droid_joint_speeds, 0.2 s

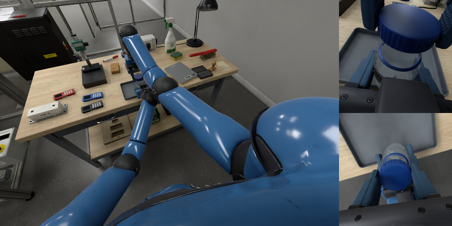R joints -8 72 41 0 -113 -165, 737 -124 147, 0 0 -100, -12 -99 0, 53. L joints -37 38 66 -47 -50 49, 747 -124 61, 94 0 -35, 0 -100 0, 65. Torso joints 557. Camera 98 -31 614, 55 -25 -80, -41 -91 0

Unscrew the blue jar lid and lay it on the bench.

[0.03, 0.01, -0.02, 0.00, 0.01, -0.01, 0.54, 0.00, 0.00, -0.01, 0.00, 0.00, 0.00, 0.41, 0.000]
